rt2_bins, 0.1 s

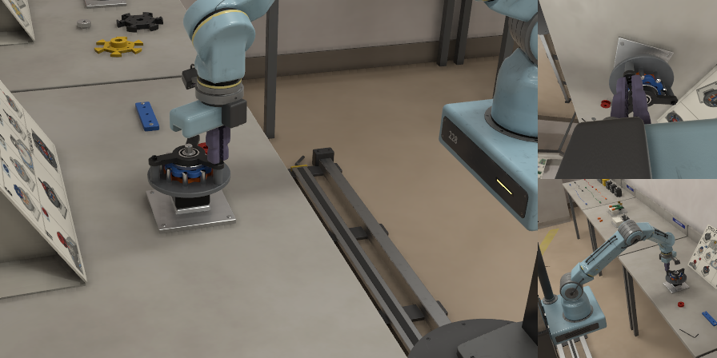R 639 68 118, 0 1 -100, 89 45 0, 6. Base. Camera 921 1213 743, -26 -83 -49, -96 29 2

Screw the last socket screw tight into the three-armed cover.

0 128 128 128 128 128 100 240 128 128 128
